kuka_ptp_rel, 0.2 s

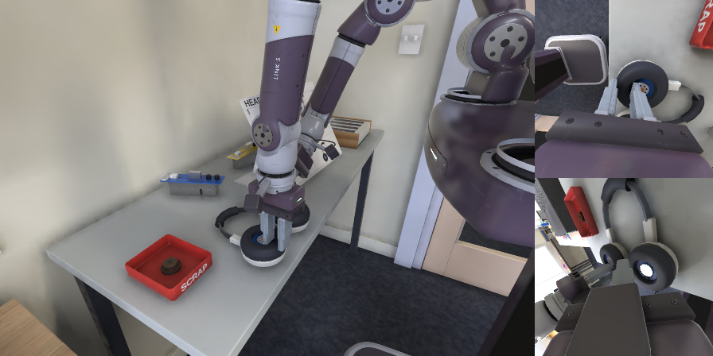R joints -4 19 85 54 86 43 -60, 427 -11 81, 17 70 -70, -17 -67 -72, 0. L joints -14 36 37 97 -1 10 -88, 386 111 56, -1 0 -100, 98 -21 -1, 26. Torso joints 778. Base. Camera 226 520 412, 36 -82 -45, -92 -39 -1

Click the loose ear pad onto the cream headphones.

R: PTP_REL {A1 -0.04, A2 -0.42, A3 0.45, A4 0.10, A5 0.47, A6 -0.11, A7 -0.47}
L: PTP_REL {A1 0.11, A2 -0.42, A3 -0.04, A4 0.34, A5 -0.05, A6 0.06, A7 -0.06}
L: GRIP(0.0)
